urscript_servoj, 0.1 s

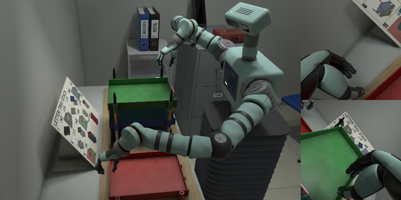R joints 104 61 -57 128 119 -113 115, 399 -82 370, 2 -1 -100, 98 21 2, 28, tips 13 19 105, 17 60 105, 3 60 106. L joints 62 57 -46 67 77 -67 44, 663 369 135, 2 0 -100, -100 -6 -2, 29, tips 12 -18 104, 18 -60 105, 4 -60 105. Torso joints 268. Base. Camera 564 1072 888, -7 -85 -53, -100 6 3
servoj([1.8172, 1.0731, -0.9916, 2.2339, 2.0779, -1.9643, 2.0071]) # right
rq_move(166) # right
set_thumb([0.013, 0.019, 0.105]) # right
set_index([0.017, 0.060, 0.105]) # right
set_middle([0.003, 0.060, 0.106]) # right
servoj([1.0737, 0.9956, -0.8016, 1.1620, 1.3516, -1.1620, 0.7667]) # left
rq_move(165) # left
set_thumb([0.012, -0.018, 0.104]) # left
set_index([0.018, -0.060, 0.105]) # left
set_middle([0.004, -0.060, 0.105]) # left
set_torso([0.268])
set_base([0.000, 0.000, 0.0000])

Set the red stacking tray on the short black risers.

servoj([1.9138, 0.9241, -1.0652, 2.1684, 2.0873, -1.9985, 2.1503]) # right
set_thumb([0.013, 0.019, 0.104]) # right
set_index([0.017, 0.061, 0.105]) # right
servoj([1.0703, 0.9926, -0.8028, 1.1602, 1.3480, -1.1566, 0.7659]) # left
set_middle([0.004, -0.059, 0.105]) # left
set_base([0.000, 0.000, 0.0001])
